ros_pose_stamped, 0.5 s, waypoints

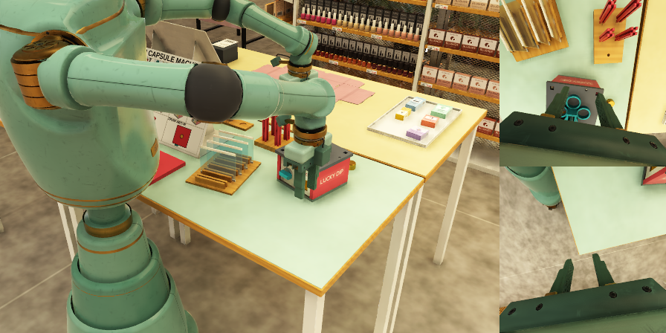R 507 -131 222, 0 0 -100, 61 80 0, 37. L 498 312 199, -2 4 -100, 78 62 1, 50. Base. Camera 437 -1048 831, -5 85 -52, 100 5 0
right_pose: {position: {x: 0.5072, y: -0.1307, z: 0.2222}, orientation: {x: 0.319, y: 0.948, z: -0.001, w: 0.001}}
right_gripper: {position: 0.0366}
left_pose: {position: {x: 0.4981, y: 0.3120, z: 0.1989}, orientation: {x: -0.434, y: -0.901, z: -0.012, w: 0.017}}
left_gripper: {position: 0.0502}
base: {forward: 0.0000, left: 0.0000, turn_left: 0.000}

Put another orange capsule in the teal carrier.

right_pose: {position: {x: 0.5071, y: -0.1303, z: 0.2225}, orientation: {x: 0.319, y: 0.948, z: -0.001, w: 0.001}}
left_pose: {position: {x: 0.3949, y: 0.4533, z: 0.1751}, orientation: {x: -0.486, y: -0.872, z: -0.025, w: 0.049}}
base: {forward: -0.0001, left: 0.0001, turn_left: 0.000}
